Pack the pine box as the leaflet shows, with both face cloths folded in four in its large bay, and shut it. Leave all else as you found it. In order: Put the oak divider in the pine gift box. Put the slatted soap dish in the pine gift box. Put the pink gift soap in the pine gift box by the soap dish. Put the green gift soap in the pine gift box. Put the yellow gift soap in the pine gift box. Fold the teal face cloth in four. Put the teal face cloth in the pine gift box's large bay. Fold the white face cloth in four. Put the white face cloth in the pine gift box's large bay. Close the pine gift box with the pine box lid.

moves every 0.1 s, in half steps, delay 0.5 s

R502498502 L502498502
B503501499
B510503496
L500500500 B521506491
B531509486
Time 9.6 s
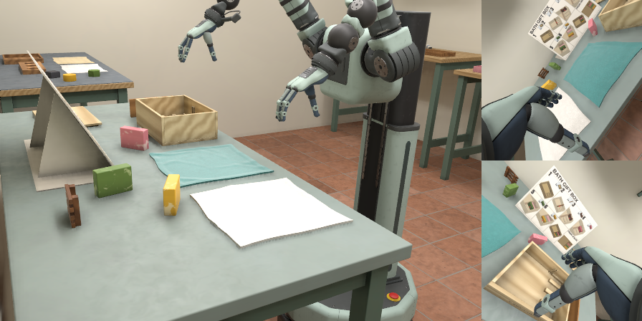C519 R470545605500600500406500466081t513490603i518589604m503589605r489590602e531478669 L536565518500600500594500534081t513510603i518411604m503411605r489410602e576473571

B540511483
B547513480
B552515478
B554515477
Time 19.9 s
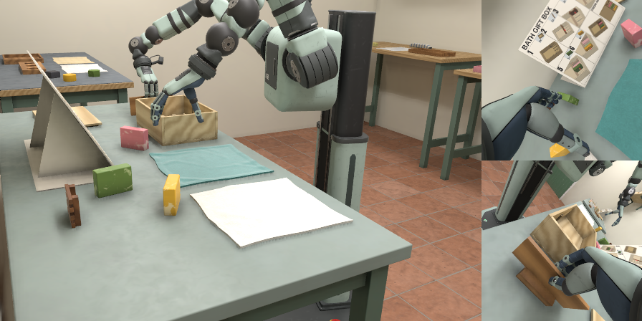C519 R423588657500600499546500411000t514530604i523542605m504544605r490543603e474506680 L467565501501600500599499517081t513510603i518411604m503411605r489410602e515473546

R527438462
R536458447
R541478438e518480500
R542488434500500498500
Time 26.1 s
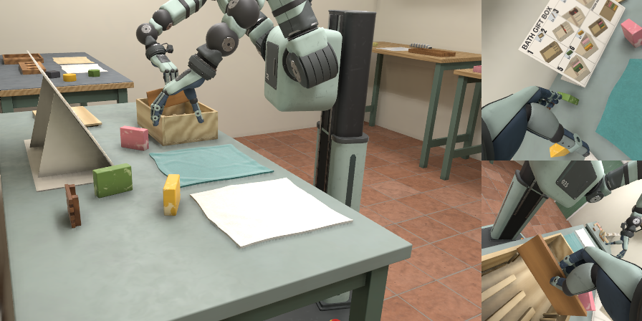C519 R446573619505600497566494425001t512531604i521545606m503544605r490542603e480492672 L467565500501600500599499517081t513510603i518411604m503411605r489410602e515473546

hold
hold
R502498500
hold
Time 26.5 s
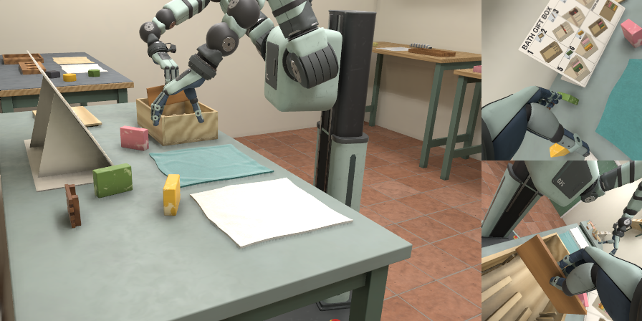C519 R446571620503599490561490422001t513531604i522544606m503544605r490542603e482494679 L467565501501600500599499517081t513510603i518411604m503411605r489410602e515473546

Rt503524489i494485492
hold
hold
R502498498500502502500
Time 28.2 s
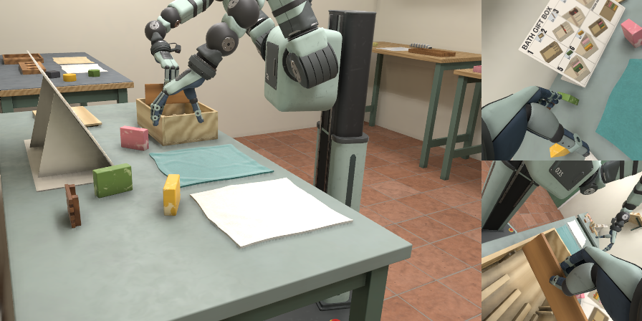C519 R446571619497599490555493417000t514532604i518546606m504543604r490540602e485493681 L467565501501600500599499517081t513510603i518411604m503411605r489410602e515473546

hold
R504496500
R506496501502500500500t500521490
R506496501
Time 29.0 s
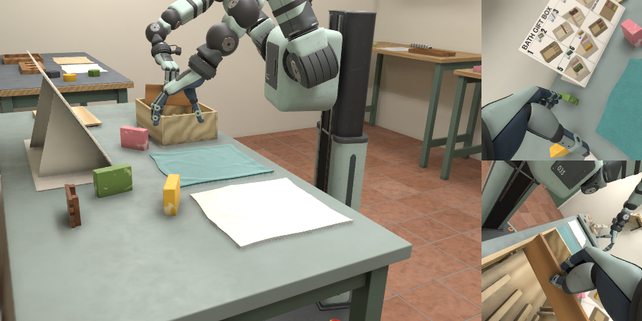C519 R446572619496599489555493417000t515532604i516546606m503543605r490539601e484493681 L467565501501600500599499517081t513510603i518411604m503411605r489410602e515473546

R500502498503500494500
R500502500504494496500
R502500500502490498500
R502502498500488500500
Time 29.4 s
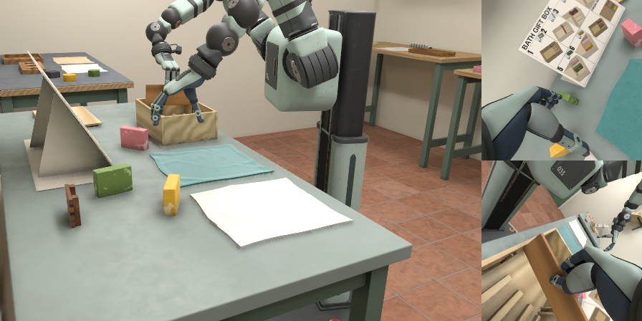C519 R447572620496599490555494417000t514532604i516546606m503543605r489539602e484493681 L467565501501600500599499517081t513510603i518411604m503411605r489410602e515473546

R502502498500488500500t499521490i500480490m500496498
R502502500500486500500
R502500500500486500500
R502500500500486502500
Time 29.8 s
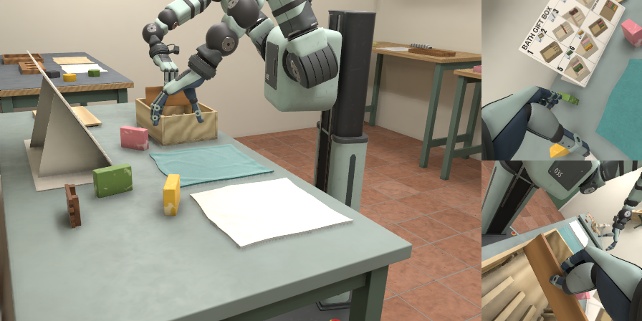C519 R446573620502600493556493418000t514532604i516546606m503543605r489539602e482493678 L467565501501600500599499517081t513510603i518411604m503411605r489410602e515473546

R502500500500488502500
R502500500500492500500
hold
hold
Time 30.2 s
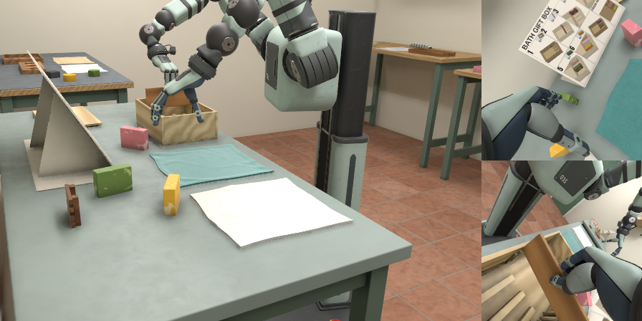C519 R446574619503600494564493423000t514532604i517546606m503543605r489540602e480493675 L467565501501600500599499517081t513510603i518411604m503411605r489410602e515473546

hold
R504498500
R504498500500502502500
R502498500500504502500
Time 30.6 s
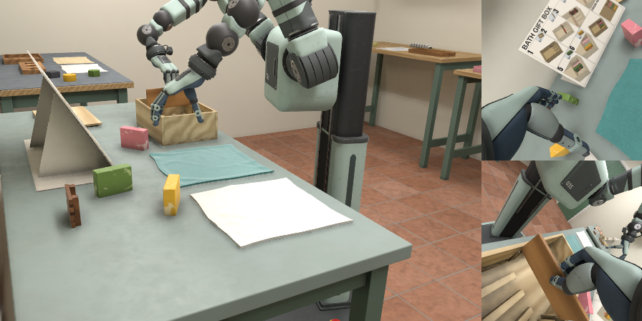C519 R446574619503600494570494429000t514532604i517545606m503543605r489540602e479493673 L467565500500600500599499517081t513510603i518411604m503411605r489410602e515473546

R502500502500506502500
R502500502500506502500
R502498502500506502500
R502498500500504502500t498522490i499481491m501496498
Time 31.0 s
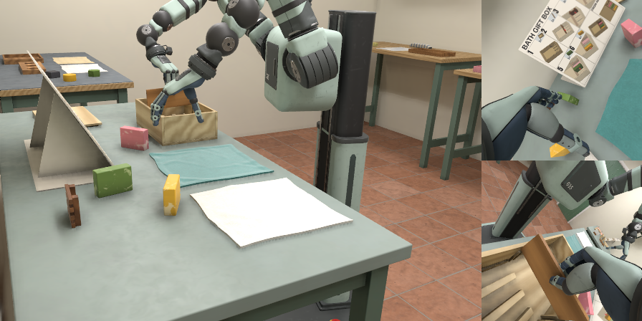C519 R446574619503600494570493429000t514532604i517545606m503543605r489540602e479493672 L467565501501600500599499517081t513510603i518411604m503411605r489410602e515473546

hold
hold
hold
hold
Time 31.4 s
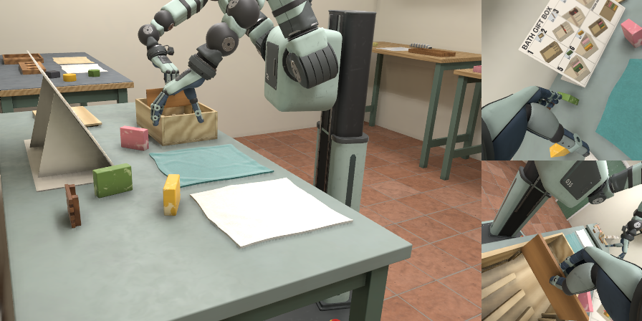C519 R446574620501600494568495426000t514532604i517545606m503543605r489540602e480493674 L467565501501600500599499517081t513510603i518411604m503411605r489410602e515473546

R502500502500502502500
R502502502
R502502500
R502504500
R502506500
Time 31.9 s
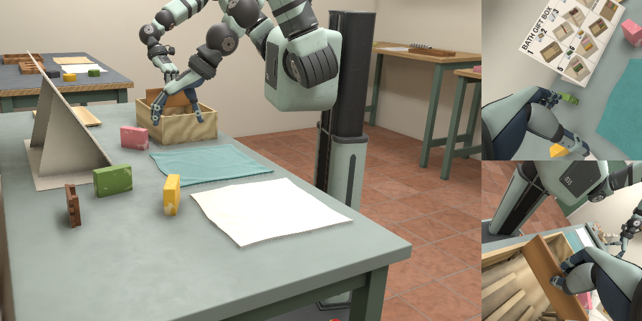C519 R446574620500600494566495425000t513532604i517545606m503543605r489540602e481492674 L467565500501600500599499517081t513510603i518411604m503411605r489410602e515473546

R502506500
R504506500
hold
R502506502
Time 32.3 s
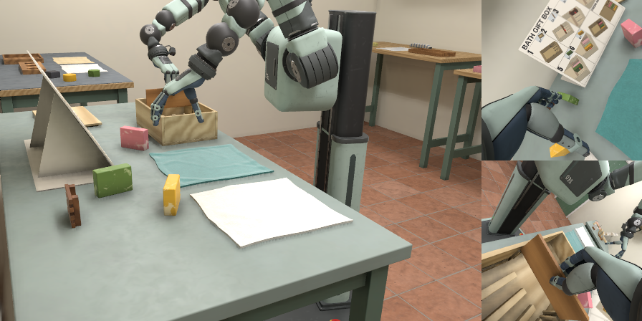C519 R446575620500600494566496425000t513532604i517545606m503543605r489540602e481492674 L467565501500600500599499517081t513510603i518411604m503411605r489410602e515473546

hold
hold
hold
R502500500
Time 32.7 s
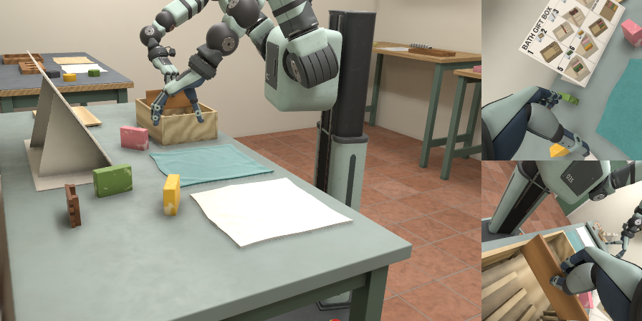C519 R446576620499600494566496425000t513532604i517545606m503543605r489540602e480493674 L467565500500600500599500517081t513510603i518411604m503411605r489410602e515473546

R502496500
hold
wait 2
R504496500
hold
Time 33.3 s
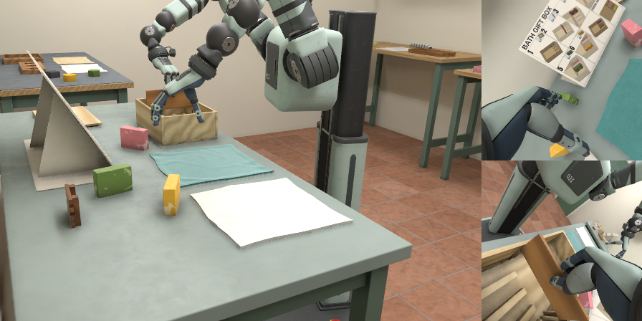C519 R446576620499600494566496425000t513532604i517545606m503543605r489540602e480493674 L467565500500600500599499517081t513510603i518411604m503411605r489410602e515473546

Rr501498499
hold
hold
R502498500500502500500
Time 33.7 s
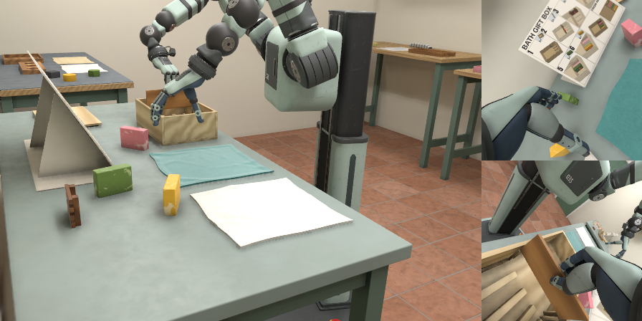C519 R446575620500600494566496425000t513532604i517545606m503543605r489540602e480493674 L467565501501600500599499517081t513510603i518411604m503411605r489410602e515473546

hold
R502498500500502500500
R502498500500502500500
hold
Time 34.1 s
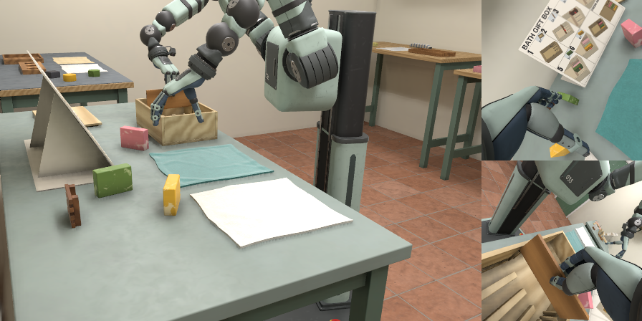C519 R446575620500600494566496425000t513532604i517545606m503544605r490541602e481492674 L467565501500600500599499517081t513510603i518411604m503411605r489410602e515473546

R502500500500502502500
hold
hold
hold
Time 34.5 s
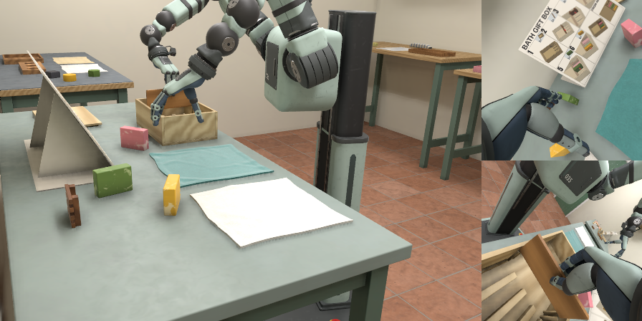C519 R446575620500600494565495424000t513532604i517545606m503544605r490541602e481492675 L467565501501600500599499517081t513510603i518411604m503411605r489410602e515473546

R502498498500502500500
R502498498500504500500
hold
hold
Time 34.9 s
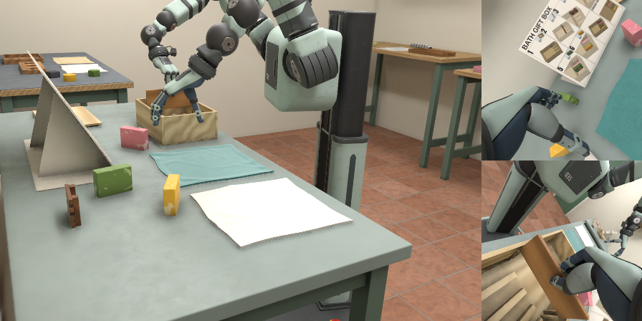C519 R446575620499600494564496423000t513532604i517545606m503544605r490541602e481492675 L467565501501600500599499517081t513510603i518411604m503411605r489410602e515473546

hold
R504498500500502500500
hold
R504500500
R502502500
R502502500
R502504500
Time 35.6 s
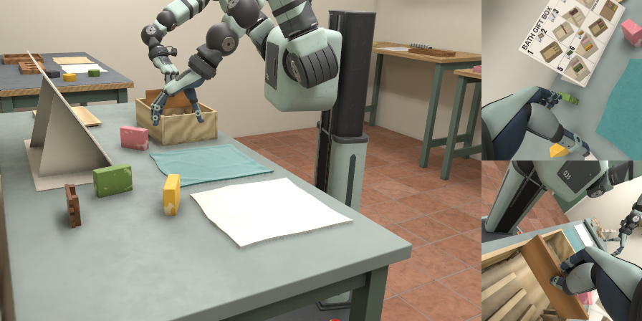C519 R446575620499600494562496422000t513532604i517545606m503544605r490541602e481492675 L467565501501600500599499517081t513510603i518411604m503411605r489410602e515473546

R502504500
R502504500
R502502500i499481490r500498499
hold
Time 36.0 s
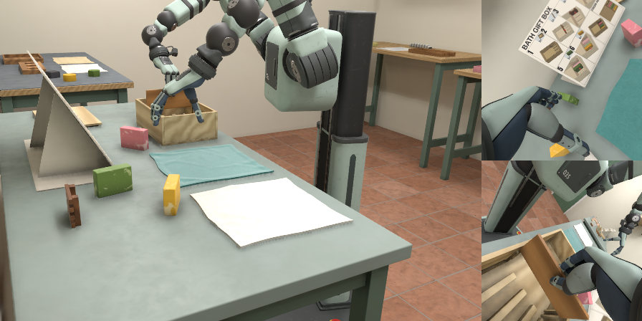C519 R446575620499600494562496421000t513532604i517545606m503544605r490541602e481493676 L467565501500600500599499517081t513510603i518411604m503411605r489410602e515473546

hold
hold
hold
R502498500500498500500
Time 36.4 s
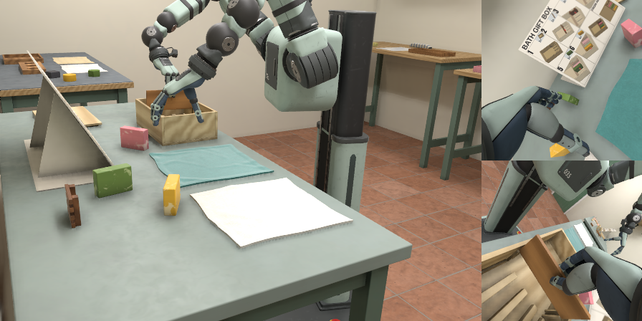C519 R446576620499600494562496421000t513532604i517545606m503544605r490541602e481493676 L467565501500600500599499517081t513510603i518411604m503411605r489410602e515473546

R502498498500496500500
R502500498500496500500
hold
R502500500500498500500
hold
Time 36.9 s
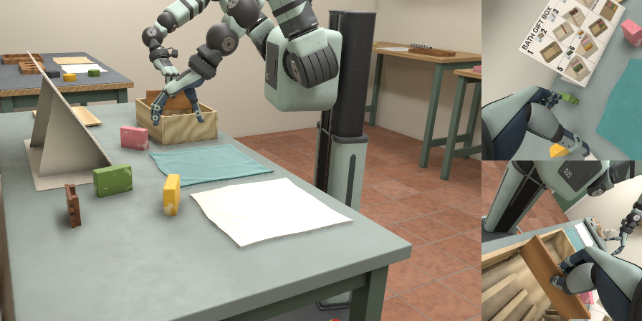C519 R446576620499600494562496421000t513531604i518545606m503543605r489541602e481493676 L467565501500600500599499517081t513510603i518411604m503411605r489410602e515473546

R504498500
hold
hold
R502502500
R502506500
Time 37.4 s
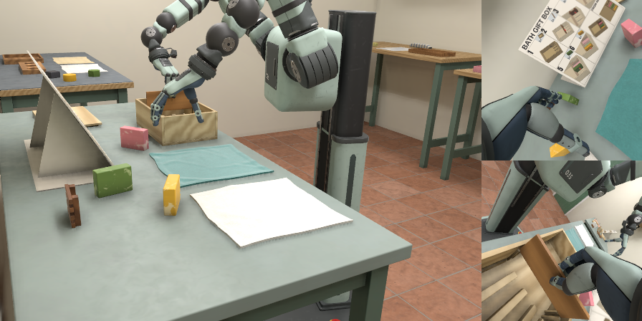C519 R446577619499600494563496423000t513531604i518545606m503543605r489541602e480493675 L467565500501600500599499517081t513510603i518411604m503411605r489410602e515473546

R502514500
R502520500
R502526498
R502528498502500500500
R502530500
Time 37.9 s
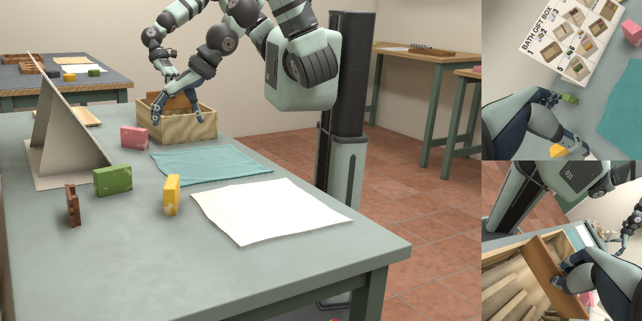C519 R447577619499600494563496423000t513531604i518545606m503543605r489541602e480493675 L467565501501600500599499517081t513510603i518411604m503411605r489410602e515473546

R502530500
R502528500
R502524500
R504516500502500498500
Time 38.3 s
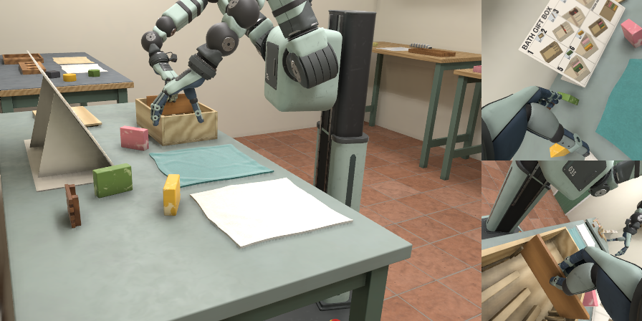C519 R446581619499600494563496423000t513531604i518545606m503543605r489541602e479495674 L467565501500600500599499517081t513510603i518411604m503411605r489410602e515473546

R504508500
R502502500
hold
hold
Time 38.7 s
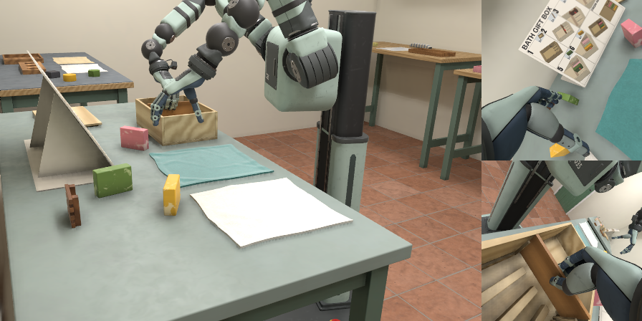C519 R446587619499600495563496423000t513531604i518545605m503543605r489541602e476497673 L467565501501600500599499517081t513510603i518411604m503411605r489410602e515473546

R502502500
R502506500
hold
Rt500522490i498482491
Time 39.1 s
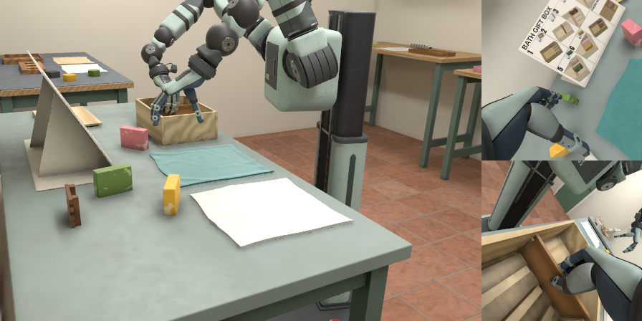C519 R446590619501600495563496422000t513531604i518545605m503543605r489541602e475498672 L467565501501600500599499517081t513510603i518411604m503411605r489410602e515473546

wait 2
Rt500512496i499490496m500498499r500499500
Rt500499500i501500500m500499500r500499500
Ri501500500m500501500r500501500
Ri501501500
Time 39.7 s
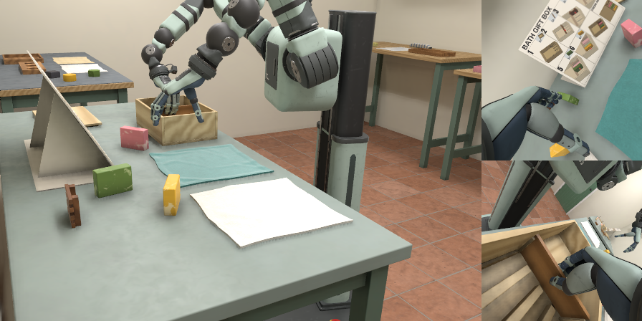C519 R447590619500600495563496422000t513531604i518545605m503543605r489541602e474499672 L467565501500600500599499517081t513510603i518411604m503411605r489410602e515473546

Rt500500499m500502500r500502500
Rt500499500i500501500r500502500
Rt500496500i500505499m500505500r500505500
Rt499492500i500511499m500510500r500508499
Rt500490500i499512499m500512500r500512500
Rt500492500i499510500m500511500r500514500
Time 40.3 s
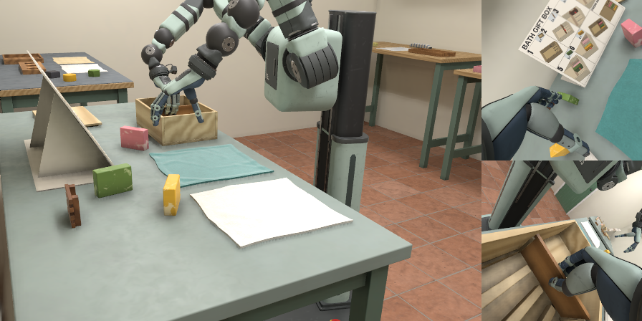C519 R447591619500600495563496423004t513529604i518546606m503544605r489542602e474499672 L467565500501600500599499517081t513510603i518411604m503411605r489410602e515473546

Rt500496500i500505500r500510500
Rr500506500
hold
hold
hold
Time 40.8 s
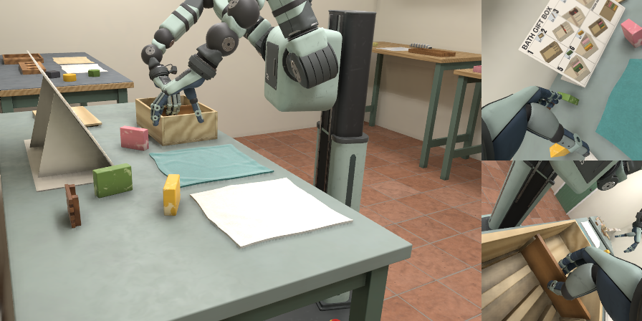C519 R446591619501600495563496422020t513522604i518556605m503554605r489550602e474499672 L467565500501600500599499517081t513510603i518411604m503411605r489410602e515473546

hold
hold
Li501500500r500507501
Lm501500500r500532497
Li502500500m502500500r501553476
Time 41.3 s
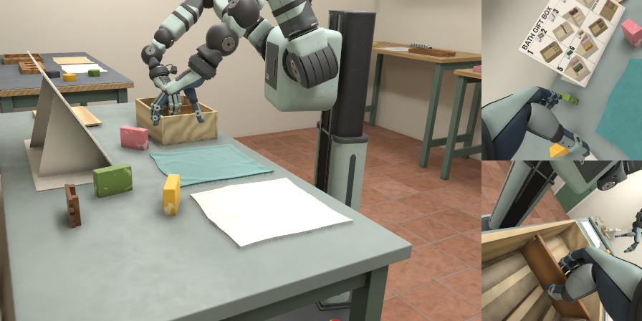C519 R446591619501600495563496422030t513518604i518561605m503561605r489561602e474499672 L467565501501600500599499517081t513510603i518411604m503411605r489410602e515473546

Lr502546460
Lr501523459
hold
Lr501499491
Lr501499497
R502494500t500496500i500504500m500504500r500504500 L500498498t500497501i500506501m500503500
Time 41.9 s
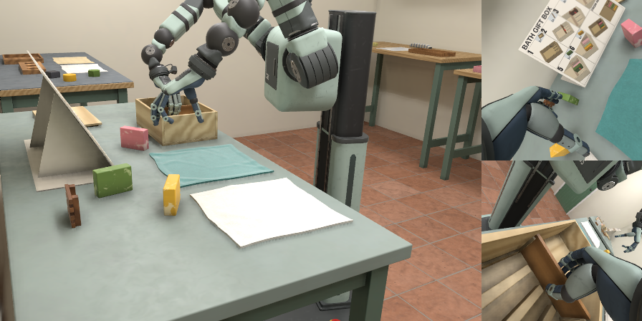C519 R446591619501600495563496422030t513518604i518561605m503561605r489561602e474499672 L467565500501600500599499517081t513510603i519411604m505411605r491455590e515473546

R502486500t500492500i500507500m500508500r500508500 L497498494t500493501i500510501m500507500r500500499
R504472500t500492500i500508500m500508500r500508500e509492509 L493500487500498498500t500490501i500511501m500510500
R504454500e517486513 L486500477500496498500t500489500i500510500m500511500
R499440494500504500500 L479500470500494498500t500490500i500510500m500511500
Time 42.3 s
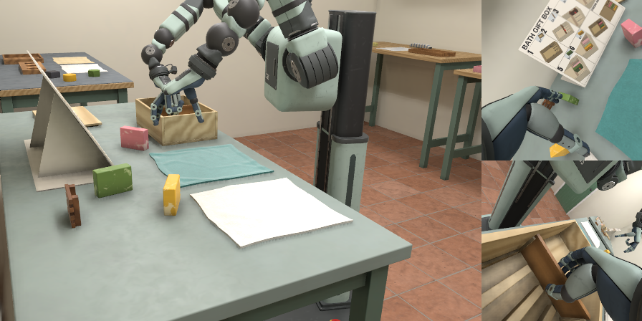C519 R446591619501600495563496422030t513518604i518561605m503561605r489561602e474499672 L467565500501600500599499517081t513511603i520411604m505411605r491466557e515473546

R494432482502514502500 L472500460502492498500t500490500i500511500m500511500
R491438471506524499500 L466502453502492496500t500489500i500509500m500511500
R489456461506530499500 L459502443502492496500t500494500i500504500m500505500
R482474453504534500500 L452502438501490494500t500496500i500503500m500505500
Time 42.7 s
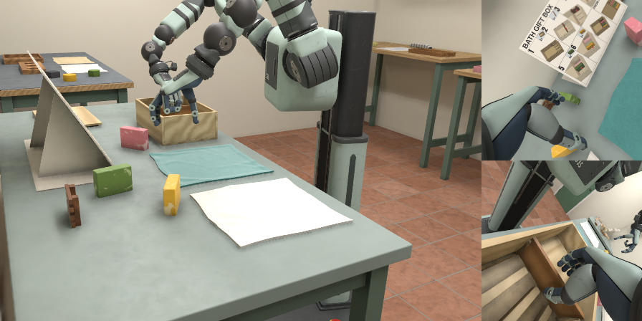C519 R447587619500600495563496422045t513511604i518568605m503568605r489568602e475498673 L465565499501600500598499518069t513502605i520422606m505419605r492466556e515473545

R479486448502538500500 L446504438501488494500t500497500
R479494442502538500500 L444504439499490494500i500503500
R478498436500538500500 L444504439500490496500t501488499i500507499m500506499r500500498
R476498432500538500500 L445506441502490496500t500498500i500500499m500501500r500501500
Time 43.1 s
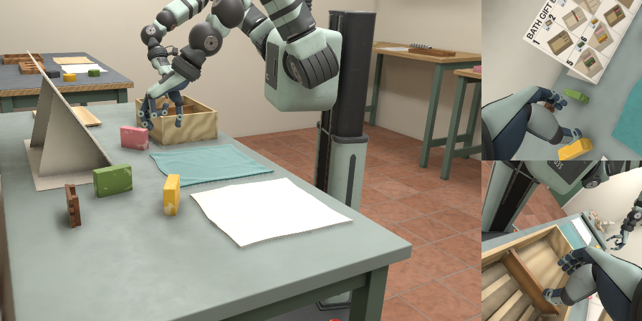C519 R445574615500600498553498415047t513510604i518570605m503569605r489570602e480493674 L459565490504600501597496523044t513490605i520434606m505432605r492466556e510475540

R476500428498538500500 L445508441503490494500i500498500r500501500
R475500424498538500500 L443510443501492494500r500500501
R475502424500538500500 L439516447501492494500
R475502424500538502500 L442524455501492494500
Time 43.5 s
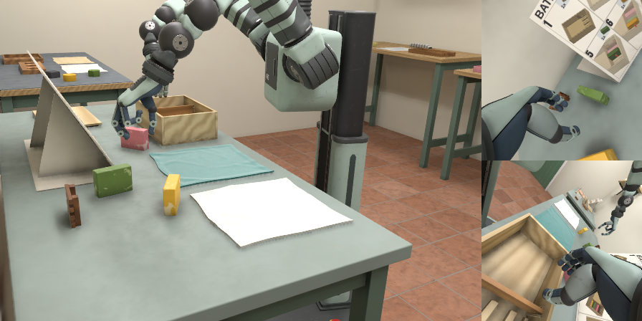C519 R440572604500600500529500404047t513510604i518570605m503569605r489570602e479493672 L447566477509600503595491530037t513486605i520437606m505436605r492466556e504481530

R475500424500538502500 L446536459501494494500
R480508429500536500500e479514446 L453540466502496496500
R483520439498534500500e479520448 L462540473502496498500
R486534453498528502500e480524452 L468536481502496498500
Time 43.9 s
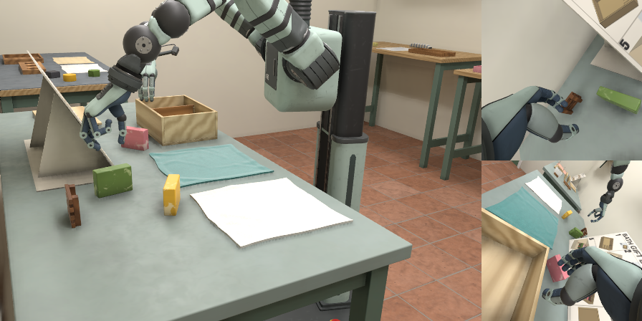C519 R434572589500600500502500400047t513510604i518570605m503569605r489570602e475494665 L435569465513599505592486536035t513484605i520437605m505437605r492467556e498490518

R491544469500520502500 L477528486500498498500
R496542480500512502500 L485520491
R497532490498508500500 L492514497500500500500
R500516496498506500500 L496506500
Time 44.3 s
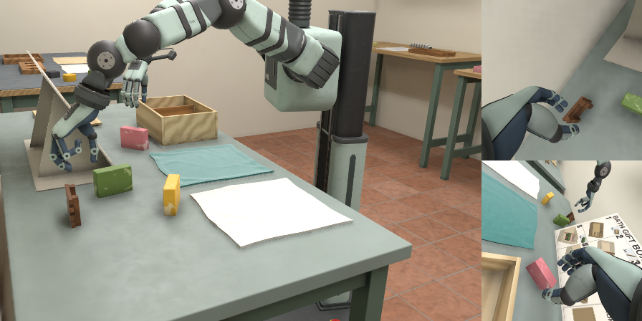C519 R429574573501600500475500403047t513510604i518570605m503569605r489570602e471496653 L424577456517598508590481540035t513485605i520437605m505437605r492466556e493505506

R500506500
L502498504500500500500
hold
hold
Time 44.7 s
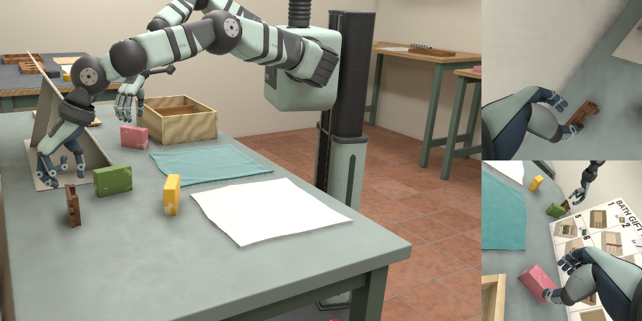C519 R427581567500600500463500407047t513510604i518570605m503569605r489570602e468500645 L419582453519598509589479541035t513485605i520437605m505437605r492466556e491517499

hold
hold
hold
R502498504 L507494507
